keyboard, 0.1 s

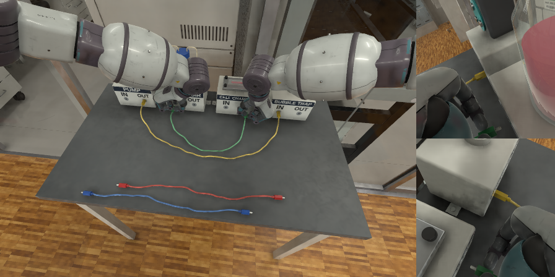R 147 592 551, -46 85 25, 86 50 -9, 0, tips 24 43 134, 27 69 136, 9 56 79. L -143 591 585, 3 99 16, 99 -1 -13, 0, tips 25 -42 133, 27 -69 136, 9 -55 79. Base. Head 7 53. Camera 629, 0 80 60, 100 0 0

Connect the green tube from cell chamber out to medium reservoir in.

R> w2 L> d1 f1 w2
